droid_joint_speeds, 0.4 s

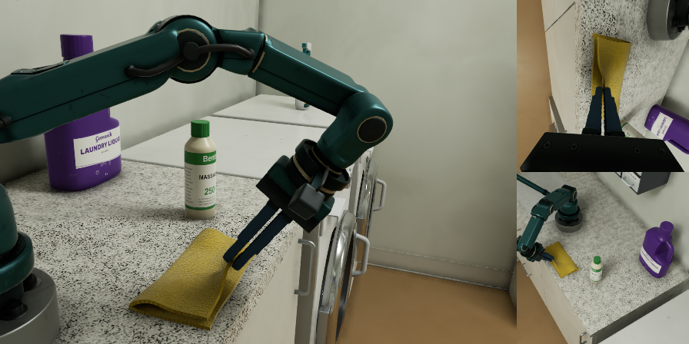R joints 9 61 51 20 98 -58, 282 -8 41, -43 41 -81, -59 56 59, 4. Camera 66 -468 318, 44 84 -31, 89 -45 4

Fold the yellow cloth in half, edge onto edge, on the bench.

[0.00, 0.02, -0.01, 0.00, 0.00, 0.00, 0.94]
